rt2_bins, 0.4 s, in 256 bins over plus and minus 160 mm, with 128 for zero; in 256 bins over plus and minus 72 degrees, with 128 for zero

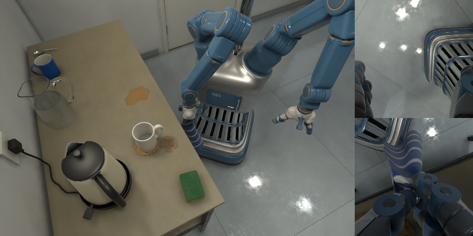R 349 -138 638, 0 0 -100, 96 29 0, 0, tips 0 -3 115, 19 7 119, -20 7 119. L 291 330 721, 0 0 -100, 0 -100 0, 115, tips 0 72 116, 15 -71 117, -15 -71 117. Camera 951 52 1584, -51 -22 -83, -33 94 -4

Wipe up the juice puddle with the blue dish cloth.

0 116 115 174 128 128 183 255 128 128 128 128 128 128 128 128 128 128 128 128 128 128 128 0 128 128 128 128 128 128 128 128 128
